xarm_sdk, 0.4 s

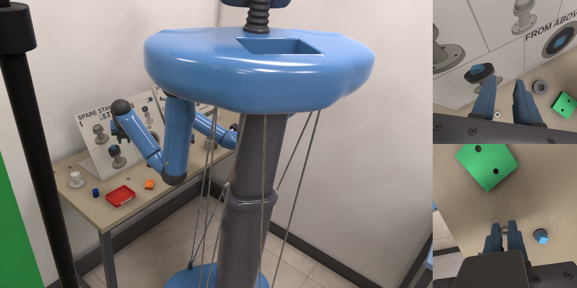R 411 128 891, 2 0 -100, 83 55 2, 12. L 389 396 1007, 45 -1 -89, -2 -100 0, 27. Base. Camera -890 380 1782, 81 -26 -53, -26 -96 8
right.set_servo_cartesian([411.2, 127.5, 890.6, 178.9, 0.7, 123.6])
right.set_gripper_position(110)
left.set_servo_cartesian([388.6, 396.1, 1006.9, 179.9, -27.0, -1.0])
left.set_gripper_position(246)
base.move(0.0, 0.0, 0.0)

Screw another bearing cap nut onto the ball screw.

right.set_servo_cartesian([431.4, 100.8, 928.3, 178.8, 0.7, 124.4])
right.set_gripper_position(0)
left.set_servo_cartesian([353.9, 463.6, 1002.8, 191.2, -29.8, -17.4])
base.move(0.1, 0.2, 0.0)
